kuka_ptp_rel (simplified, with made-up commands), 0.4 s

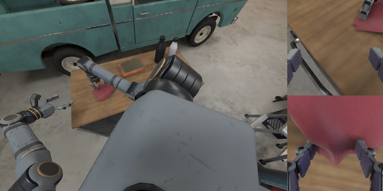R joints 25 12 80 10 -104 -153, 546 -297 19, 2 -1 -100, 48 88 0, 69. L joints 50 -12 33 50 -74 -87, 642 -96 86, 6 -84 -55, -100 -8 1, 106. Torso joints 921. Camera 82 -59 636, 19 -43 -88, -91 -42 0

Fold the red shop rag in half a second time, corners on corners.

R: PTP_REL {A1 -0.81, A2 1.17, A3 0.51, A4 2.25, A5 0.61, A6 0.75}
R: GRIP(80.7)
L: PTP_REL {A1 -0.13, A2 0.01, A3 0.24, A4 -0.03, A5 -0.09, A6 0.07}
